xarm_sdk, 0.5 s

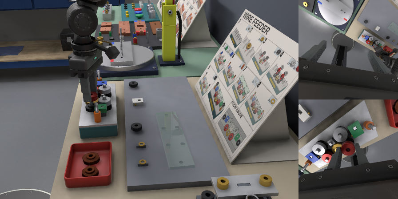R 347 -292 93, 0 0 -100, -58 -81 0, 35. L 457 -10 447, 0 0 -100, 0 -100 0, 110. Camera 196 -1110 504, 33 82 -47, 93 -38 -2
right.set_servo_cartesian([347.3, -291.9, 92.8, 180.0, 0.0, -35.7])
right.set_gripper_position(268)
left.set_servo_cartesian([457.0, -10.0, 447.1, -180.0, 0.0, 0.0])
left.set_gripper_position(850)

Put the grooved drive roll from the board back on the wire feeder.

right.set_servo_cartesian([346.8, -291.6, 85.2, 180.0, -0.1, -35.8])
right.set_gripper_position(232)
left.set_servo_cartesian([457.2, -9.8, 447.0, -180.0, 0.0, 0.0])
